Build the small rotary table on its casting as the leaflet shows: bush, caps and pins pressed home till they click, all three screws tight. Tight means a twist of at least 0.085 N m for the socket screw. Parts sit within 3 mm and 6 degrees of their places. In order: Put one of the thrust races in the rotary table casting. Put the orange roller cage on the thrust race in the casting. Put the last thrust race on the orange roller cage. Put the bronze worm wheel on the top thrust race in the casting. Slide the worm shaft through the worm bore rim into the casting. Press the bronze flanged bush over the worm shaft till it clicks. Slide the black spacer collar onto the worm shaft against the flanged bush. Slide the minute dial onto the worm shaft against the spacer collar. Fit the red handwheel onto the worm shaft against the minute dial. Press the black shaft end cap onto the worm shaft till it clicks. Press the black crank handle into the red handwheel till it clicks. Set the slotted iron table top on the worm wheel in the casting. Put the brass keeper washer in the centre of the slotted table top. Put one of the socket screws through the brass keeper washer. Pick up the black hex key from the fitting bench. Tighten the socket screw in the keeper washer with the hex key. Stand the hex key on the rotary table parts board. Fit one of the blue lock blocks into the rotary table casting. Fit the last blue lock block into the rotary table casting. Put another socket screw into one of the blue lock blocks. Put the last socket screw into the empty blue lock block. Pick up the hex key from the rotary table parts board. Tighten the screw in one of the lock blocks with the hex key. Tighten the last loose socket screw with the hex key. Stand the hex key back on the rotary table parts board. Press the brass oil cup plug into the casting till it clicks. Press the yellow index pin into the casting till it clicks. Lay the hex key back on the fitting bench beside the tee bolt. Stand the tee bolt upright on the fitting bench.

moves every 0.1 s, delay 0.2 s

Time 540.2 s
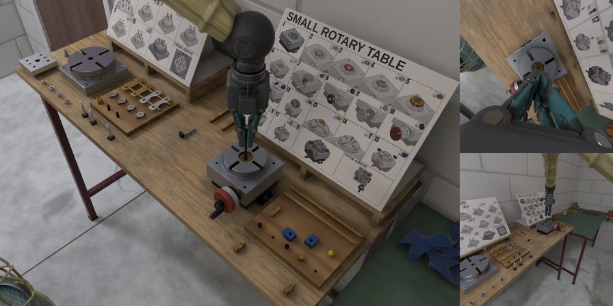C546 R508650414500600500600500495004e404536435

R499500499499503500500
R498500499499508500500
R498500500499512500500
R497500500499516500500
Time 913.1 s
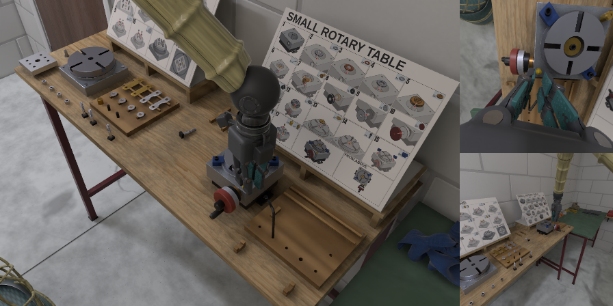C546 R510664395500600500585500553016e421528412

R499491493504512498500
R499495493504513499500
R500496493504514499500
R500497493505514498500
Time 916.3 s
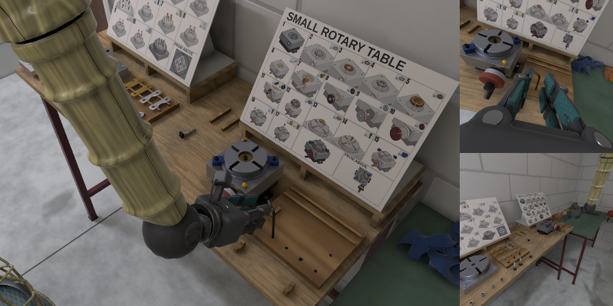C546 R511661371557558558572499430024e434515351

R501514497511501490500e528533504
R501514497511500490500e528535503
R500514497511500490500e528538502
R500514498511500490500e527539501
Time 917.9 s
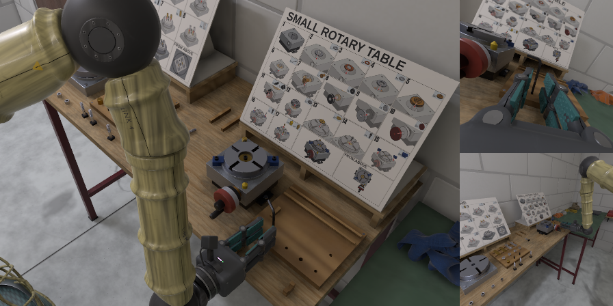C546 R516681371571507570570492429024e463562366

hold
hold
R500499499
hold
hold
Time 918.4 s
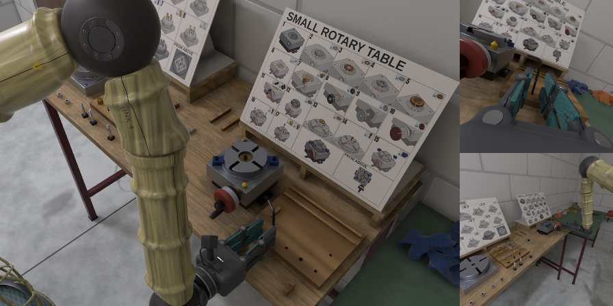C546 R516681371571507570570492429024e463562366

hold
R499499501
R499499501500500500492
R500500502
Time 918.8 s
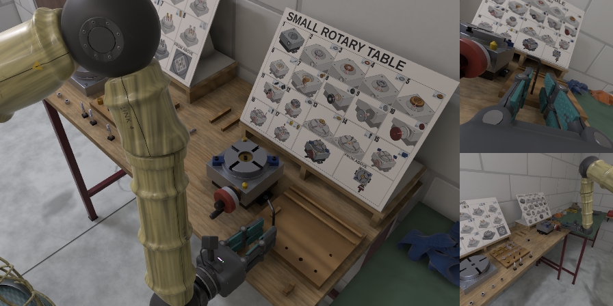C546 R516681371571507570570492429024e463562366

R501500503
R503500505
R504500506
R505500506e499504513
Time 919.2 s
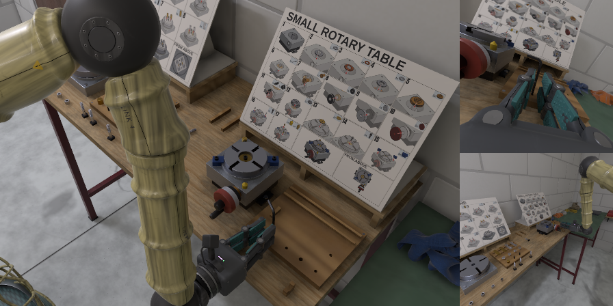C546 R517681372571507570570492429016e463562366

R505500506e499506519
R505500507e499506519
R504500504
R502500503e499503508
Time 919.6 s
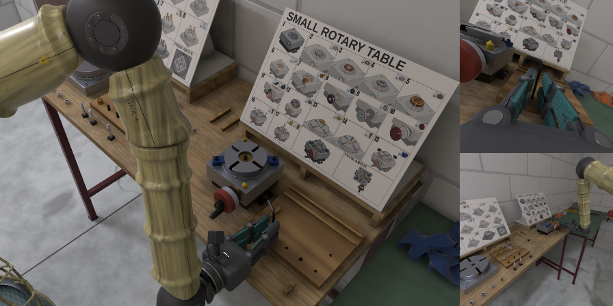C546 R519681374571507570570492429016e463563371

R501500502
hold
hold
hold
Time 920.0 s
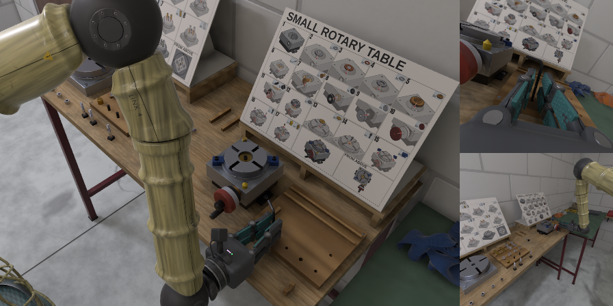C546 R520682376571507570570492429016e463565375

hold
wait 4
R500499499500500500494
R500499499500500500484
hold
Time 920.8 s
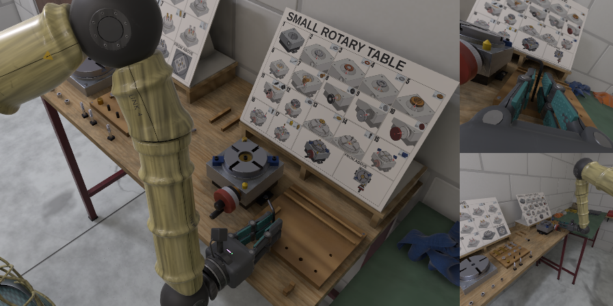C546 R520681376571507570570492429016e463565375

hold
hold
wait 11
R500499500501499500500
R500499500502499501500
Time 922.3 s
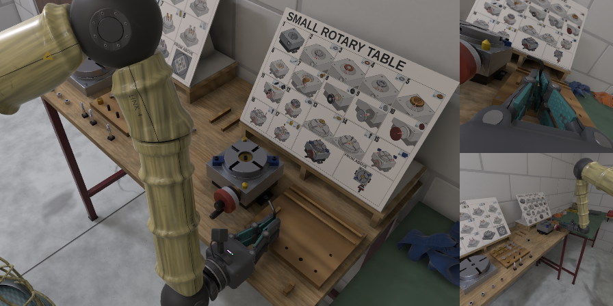C546 R520681375571507570570492429005e463565375

R500499499503500502500
R500499499503500501500
R500499499504500501500
R500499499503500502500
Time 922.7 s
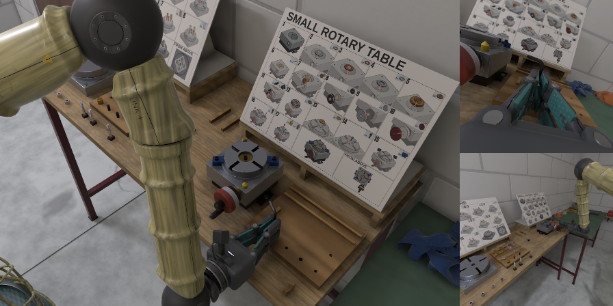C546 R521681375571506570571496429005e463565374

R500497499502500501500
R499496500
R499496499501500500500
R500495499
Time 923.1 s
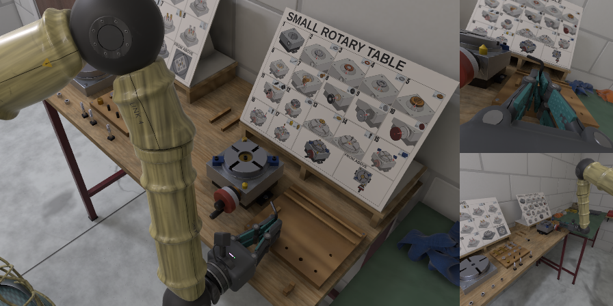C546 R521681374571505571571500429005e464565371

R500494500
R499494500
R499493500e498493498
R499493500
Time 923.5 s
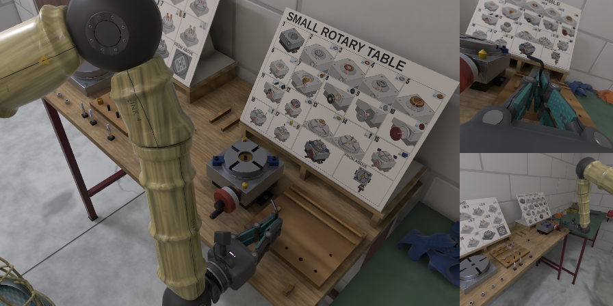C546 R521679374570504571571500429005e463563371

R499494501
R499496502
R500497502
hold
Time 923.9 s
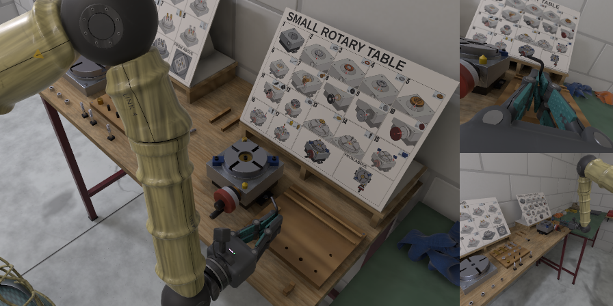C546 R521676374571504571571500429005e462561371

hold
R499499500
hold
hold
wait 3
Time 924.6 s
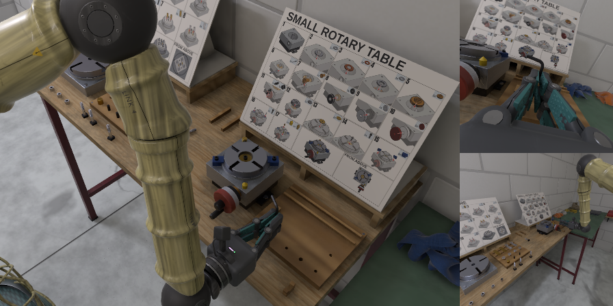C546 R521676375570504571571500429005e462560371

hold
R497493501500500502500
R494485501500501504500
R488473502500501507500e483466505
R483465502500501511500
R479464505502501514500
